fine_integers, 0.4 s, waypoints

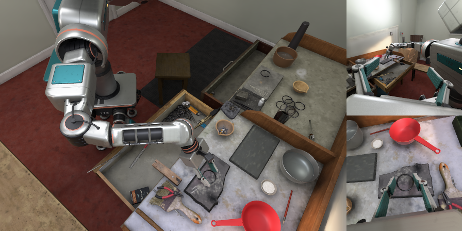R 580 -776 174, 45 -36 -82, -62 -78 0, 57. L 444 71 487, -22 -97 -7, -96 22 -19, 144. Camera 396 -1033 1007, 6 56 -83, 99 -10 1
58005,-77571,17407,26641,-9294,8401,5713,44352,7088,48685,9734,-14838,11589,14399

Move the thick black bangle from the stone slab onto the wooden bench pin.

44015,-70320,17609,23946,-12867,8444,4847,44345,7138,48761,9725,-14842,11607,14400
